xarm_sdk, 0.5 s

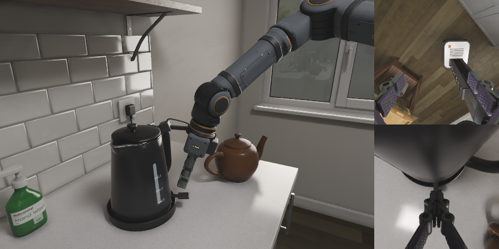R 493 -516 83, 29 -12 -95, -38 -93 0, 0. L 307 302 414, 0 0 -100, 0 -100 0, 106. Camera 624 42 428, -24 -92 -32, -97 25 -1
right.set_servo_cartesian([492.5, -515.9, 83.2, 179.9, -18.1, -22.1])
right.set_gripper_position(0)
left.set_servo_cartesian([307.4, 302.1, 414.2, -179.9, 0.1, 0.0])
left.set_gripper_position(850)

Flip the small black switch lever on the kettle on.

right.set_servo_cartesian([493.0, -517.8, 50.4, 179.9, -18.1, -22.1])
right.set_gripper_position(3)
left.set_servo_cartesian([307.9, 302.2, 414.0, -180.0, 0.0, 0.0])
